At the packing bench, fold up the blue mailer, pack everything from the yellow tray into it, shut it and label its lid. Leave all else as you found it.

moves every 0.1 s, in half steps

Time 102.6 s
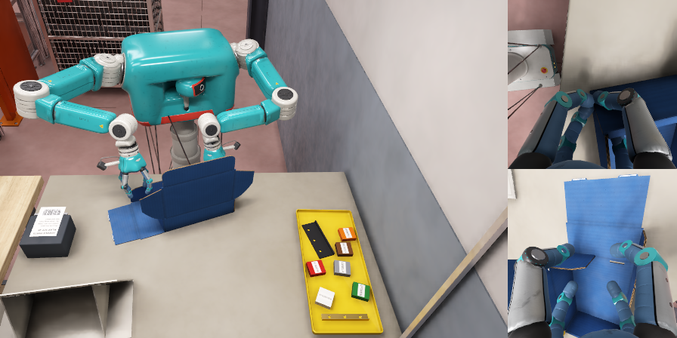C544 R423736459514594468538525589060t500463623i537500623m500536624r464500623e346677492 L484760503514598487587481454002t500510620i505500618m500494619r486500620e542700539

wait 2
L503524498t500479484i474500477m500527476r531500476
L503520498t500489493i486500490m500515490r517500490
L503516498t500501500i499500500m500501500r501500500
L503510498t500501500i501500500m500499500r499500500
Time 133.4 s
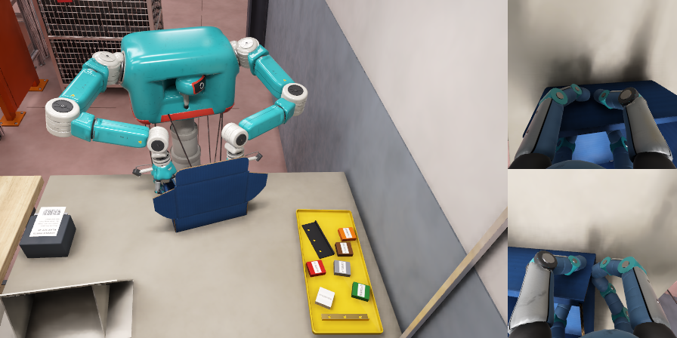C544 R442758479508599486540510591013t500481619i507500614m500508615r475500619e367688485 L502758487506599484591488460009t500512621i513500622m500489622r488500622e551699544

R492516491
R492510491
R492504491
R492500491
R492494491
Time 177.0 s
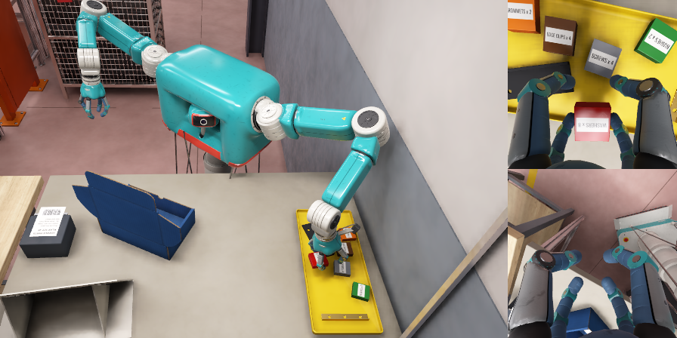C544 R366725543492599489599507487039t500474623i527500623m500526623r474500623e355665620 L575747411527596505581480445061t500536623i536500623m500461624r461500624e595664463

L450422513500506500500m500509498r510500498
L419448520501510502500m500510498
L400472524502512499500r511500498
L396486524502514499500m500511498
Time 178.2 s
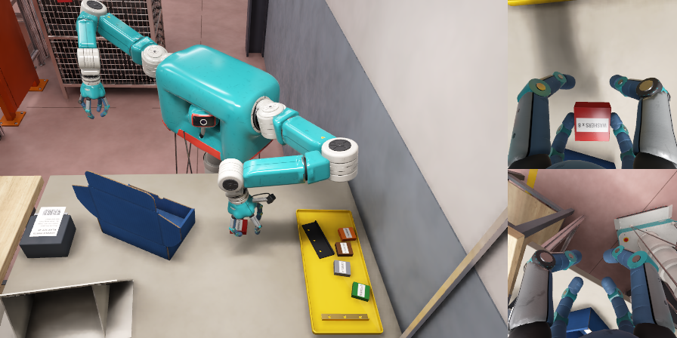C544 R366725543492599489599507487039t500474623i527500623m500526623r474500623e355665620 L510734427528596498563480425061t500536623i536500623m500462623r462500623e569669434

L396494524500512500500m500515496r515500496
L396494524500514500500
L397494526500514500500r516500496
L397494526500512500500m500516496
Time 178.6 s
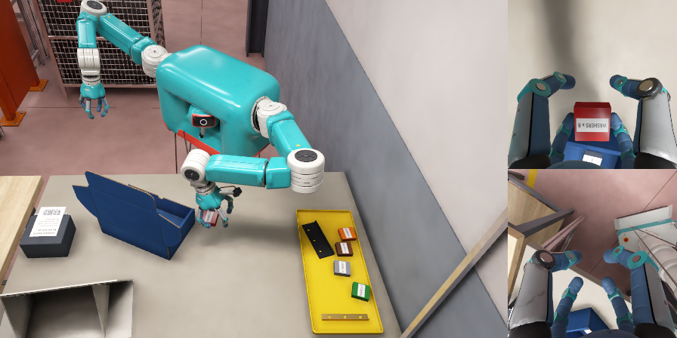C544 R366725543492599489599507487039t500474623i527500623m500526623r474500623e355665620 L487734432528596495555480419061t500536623i536500623m500462623r462500623e546671424

L397496526499512503500r516500496
L397498526499514503500m500517496r517500496
L399496525500514500500e393502503
L397496526500512500500e393500512
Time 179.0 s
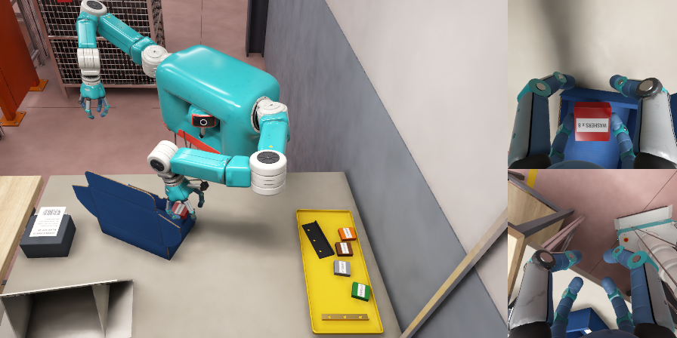C544 R366725543492599489599507487039t500474623i527500623m500526623r474500623e355665620 L464733437527596493546480414061t500536623i536500623m500462623r462500623e522673422

L397498526498512501500m500518496r518500496
L399498525498514501500
L397498526501514502500r519500496
L402506523501512502500m500519495
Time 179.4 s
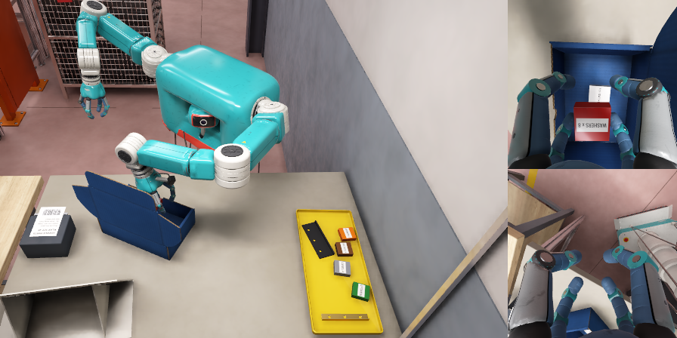C544 R366725543492599489599507487039t500474623i527500623m500526623r474500623e355665620 L441734443526596490538481409061t500536623i536500623m500462623r462500623e499674428

L421530516499510503500r519500495
L445556509498506501500m500520495
L472572500r520500495
L491578496m500521495
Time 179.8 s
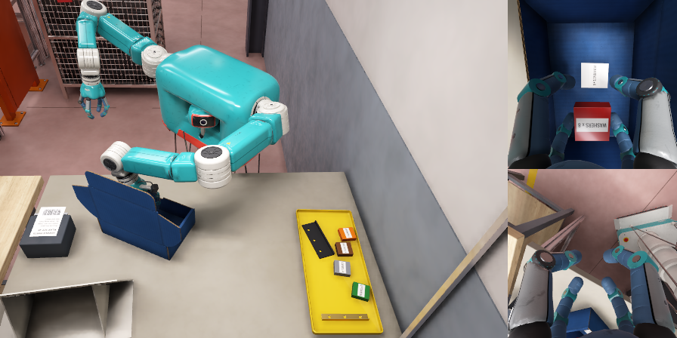C544 R366725543492599489599507487039t500474623i527500623m500526623r474500623e355665620 L430747444526596489534480408061t500536623i536500623m500462623r462500623e486681434

L498572497
L500560496r521500494
L501546497m500522494
L500532500t500504500i505500500m500517495r517500495
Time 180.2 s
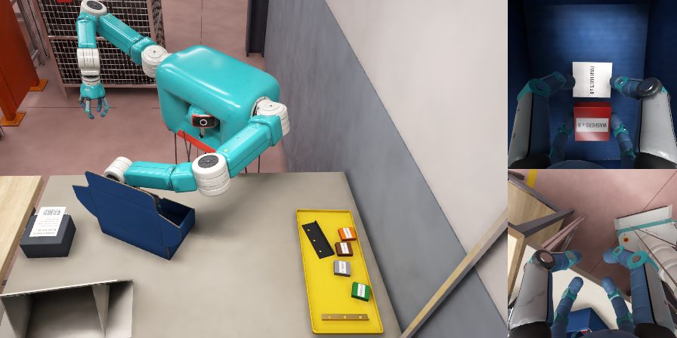C544 R366725543492599489599507487039t500474623i527500623m500526623r474500623e355665620 L430760443526596489534480408060t500536623i536500623m500462623r462500623e485689434

L500516500t500512500i512500500m500509498r508500497
Lt500511500m500507498r507500498
Lm500506498r505500498
Lm500504499r504500499
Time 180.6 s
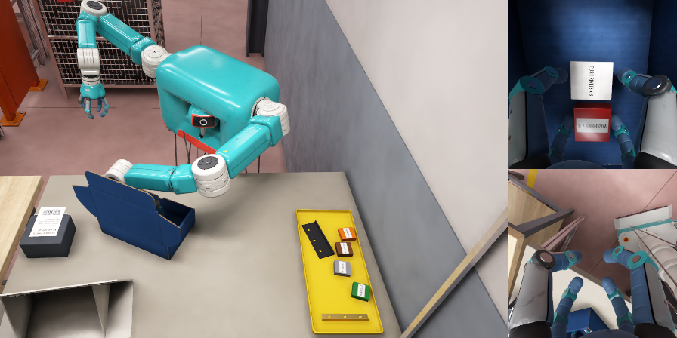C544 R366725543492599489599507487039t500474623i527500623m500526623r474500623e355665620 L430761443526596489534480408072t500547623i547500623m500461623r461500623e485691434

Lm500503499r502500499
L501496502m500501500r501500500
Lm500499500r499500500
Lm500498500r499500500
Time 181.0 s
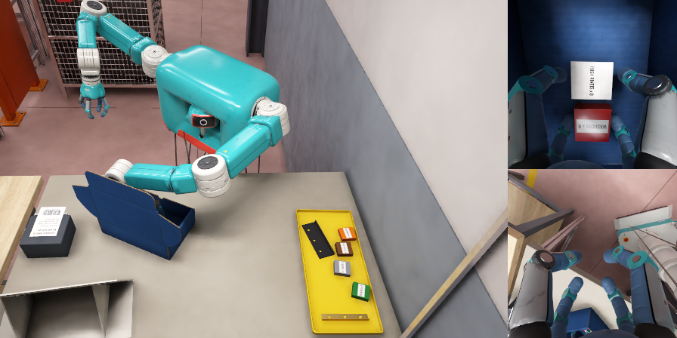C544 R366725543492599489599507487039t500474623i527500623m500526623r474500623e355665620 L430761443526596489534480408074t500548623i547500623m500460623r459500623e485691434

Lm500497500r498500500
Lm500496500r497500500
Lm500495500r496500500
Lm500495500r495500500
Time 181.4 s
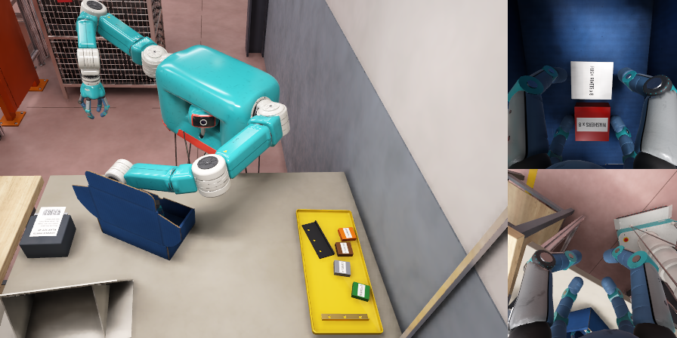C544 R366725543492599489599507487039t500474623i527500623m500526623r474500623e355665620 L430761443526596489534480408079t500548623i547500623m500455623r456500623e485691434

hold
hold
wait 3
L502496503
hold
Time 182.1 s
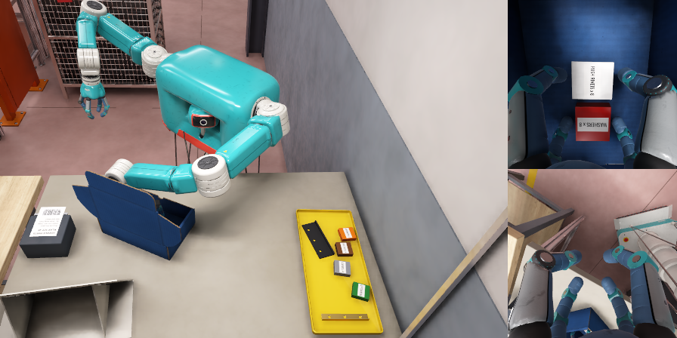C544 R366725543492599489599507487039t500474623i527500623m500526623r474500623e355665620 L430761444526596489534480408081t500548623i547500623m500453623r453500623e485691434

hold
hold
L501472502
L501444502
L503426505
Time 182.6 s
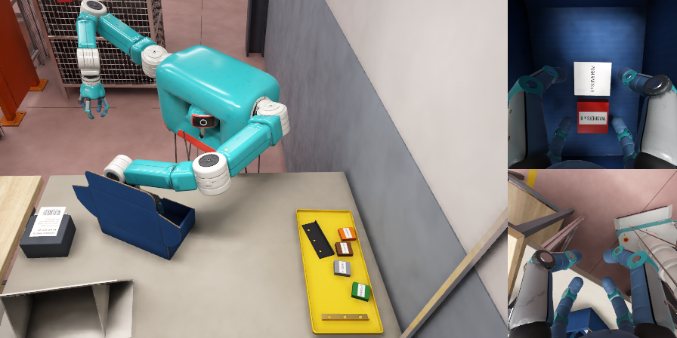C544 R366725543492599489599507487039t500474623i527500623m500526623r474500623e355665620 L430755444525596489534480408081t500548623i547500623m500453623r453500623e485687434

L505422509
L506428510
L504440511
L503464505
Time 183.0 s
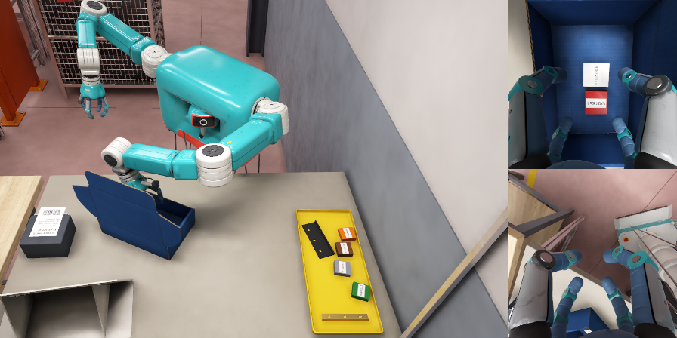C544 R366725543492599489599507487039t500474623i527500623m500526623r474500623e355665620 L431740445525596489534480408081t500548623i547500623m500453623r453500623e487679434

L501488502
hold
hold
B500500501
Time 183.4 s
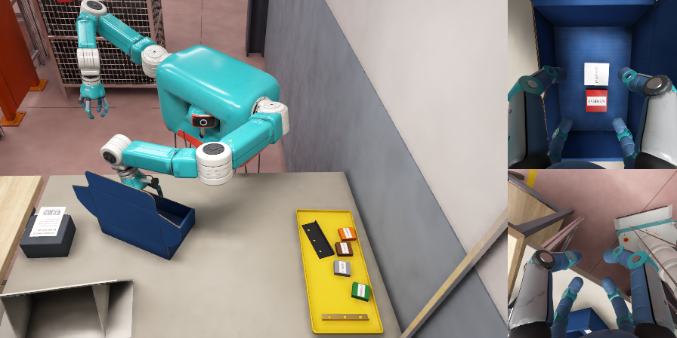C544 R366725543492599489599507487039t500474623i527500623m500526623r474500623e355665620 L431739445526596489534480408081t500548623i547500623m500453623r453500623e487678434

B500500508
B500500523
L503496501 B500500540
R502498499 L504496500 B500501553
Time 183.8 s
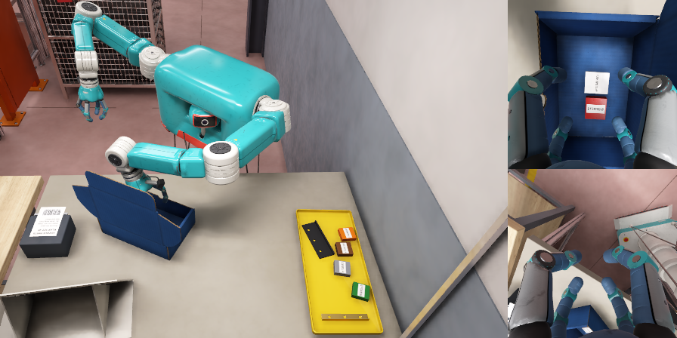C544 R366725537492599488600507493039t500474623i527500623m500526623r474500623e350665612 L437739443526596490540480411081t500548623i547500623m500453623r453500623e494678435

B500503561
R501498497 B500504568
B500506568
L503498501 B500509564
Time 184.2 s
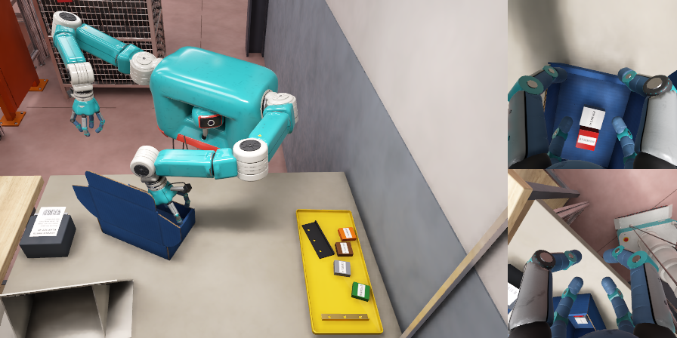C544 R369725516495599487599507512039t500474623i527500623m500526623r474500623e339666587 L456739437528596495556480420081t500548623i547500623m500453623r453500623e514678440

B500511557
L500498500 B500513543
B499515525
R499498505 B497516510
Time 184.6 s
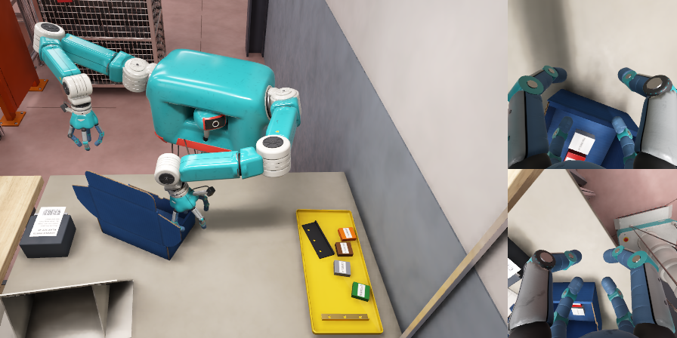C544 R373726499497599487596507526039t500474623i527500623m500526623r474500623e333666566 L471739434528596500567480428081t500548623i547500623m500453623r453500623e527678445

R498496508 L497496506 B490517502
R501496506 L500496504 B477517501
B467515517
L503494505 B468513524
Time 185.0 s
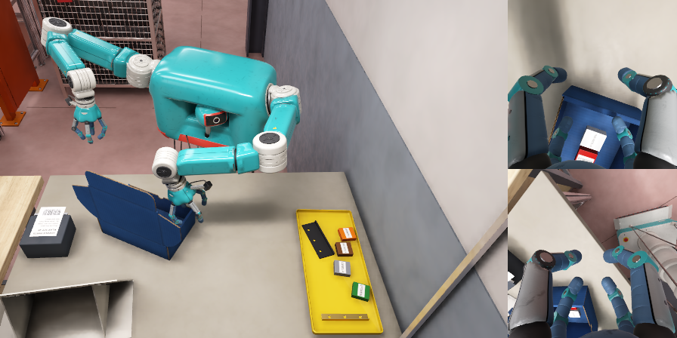C544 R374725511496599487597507522039t500474623i527500623m500526623r474500623e337665579 L469739442528596498564480426081t500548623i547500623m500453623r453500623e526678450

L502498499 B480513523
L499502494 B490513519
L499502491 B495512500
B496512477
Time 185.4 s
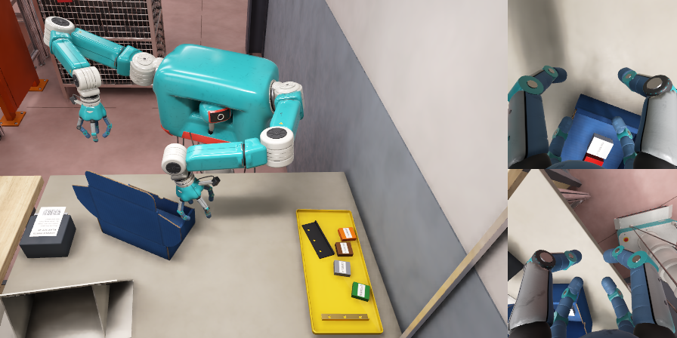C544 R377726511496599487597507524039t500474623i527500623m500526623r474500623e338666579 L473740444528596499566480427081t500548623i547500623m500453623r453500623e529678455

L497492511500502500500 B496512456
R500496507 B496511443
L499500498 B496509435
B497508428
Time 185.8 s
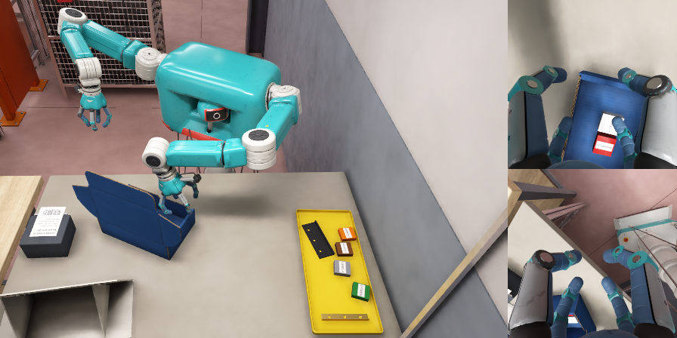C544 R372725529494599487599507509039t500474623i527500623m500526623r474500623e344665602 L457739448527596495553481418081t500548623i547500623m500453623r453500623e514678449

R500498504 B497506428
L500498500 B498503430
B499501434
B499499438
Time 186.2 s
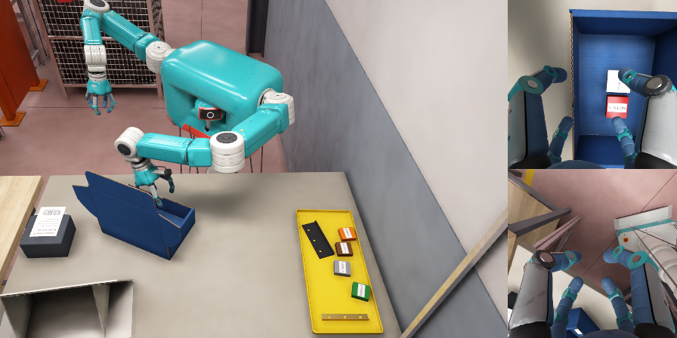C544 R370725553492599489599507489039t500474623i527500623m500526623r474500623e358665629 L436739456526596489535480408081t500548623i547500623m500453623r453500623e492678445

B500497448
L503496501 B501494460
B501493473
R499498498 B500492488
